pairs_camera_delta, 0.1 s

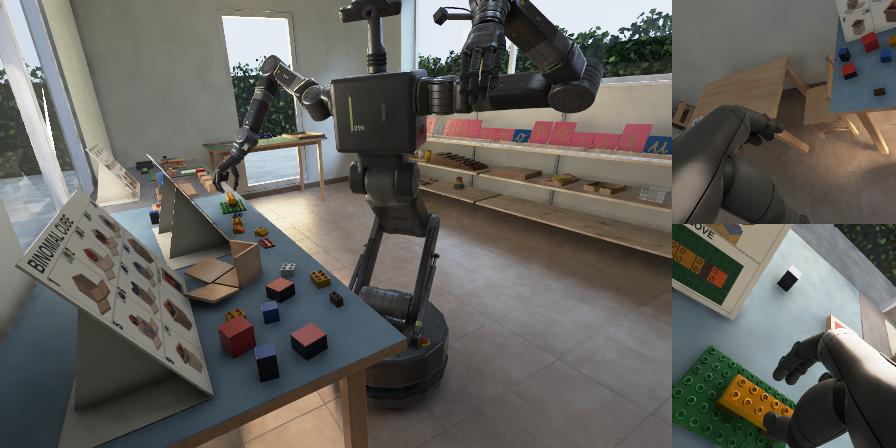R -445 -147 1432, 4 94 34, -91 17 -37, 34, tips 15 24 124, 24 70 125, 6 75 126, -10 40 66, -22 39 60. L 275 -259 705, 6 94 34, 46 -33 82, 96, tips 15 12 123, 21 -106 124, 4 -106 125, -13 -107 122, -28 -104 102. Base. Camera 1146, -6 -94 -34

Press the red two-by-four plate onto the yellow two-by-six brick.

R: position x=+21 y=+2 z=-39 rotation rx=-0.3 ry=-0.3 rz=-0.6 grip=+13 thumb thumb_x=+0 thumb_y=-7 thumb_z=+0 index index_x=+0 index_y=+7 index_z=+0 middle middle_x=+0 middle_y=+4 middle_z=-1 ring ring_x=+0 ring_y=+0 ring_z=+0 little little_x=+1 little_y=+0 little_z=-1 | L: position x=+1 y=+0 z=+0 rotation rx=+0.1 ry=+0.0 rz=+0.1 | base forward=+0 left=+0 turn_left=+0.0
